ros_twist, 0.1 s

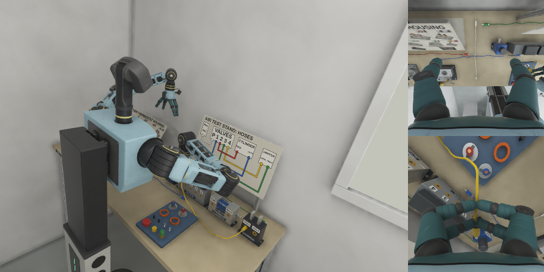R 352 -68 171, 0 0 -100, -78 63 0, 0, tips 19 -6 110, 19 8 110, -19 7 110, -19 -7 110. L 502 262 407, 0 0 -100, 0 -100 0, 112, tips 19 66 131, 19 -66 131, -19 -88 119, -19 87 120. Base. Camera -400 -767 856, 72 57 -39, 66 -73 15

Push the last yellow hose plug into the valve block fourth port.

right_twist: {linear: {x: -0.003, y: -0.075, z: 0.020}, angular: {x: -0.02, y: 0.01, z: -0.56}}
right_gripper: {position: 0.000}
right_thumb: {thumb_x: 0.000, thumb_y: 0.000, thumb_z: 0.000}
right_index: {index_x: 0.000, index_y: 0.000, index_z: 0.000}
right_middle: {middle_x: 0.000, middle_y: 0.000, middle_z: 0.000}
right_ring: {ring_x: 0.000, ring_y: 0.000, ring_z: 0.000}
left_twist: {linear: {x: -0.001, y: -0.004, z: 0.001}, angular: {x: 0.00, y: 0.00, z: 0.00}}
left_gripper: {position: 0.112}
left_thumb: {thumb_x: 0.000, thumb_y: 0.000, thumb_z: 0.000}
left_index: {index_x: 0.000, index_y: 0.000, index_z: 0.000}
left_middle: {middle_x: 0.000, middle_y: 0.000, middle_z: 0.000}
left_ring: {ring_x: 0.000, ring_y: 0.000, ring_z: 0.000}
cmd_vel: {linear: {x: 0.000, y: 0.000}, angular: {z: 0.00}}
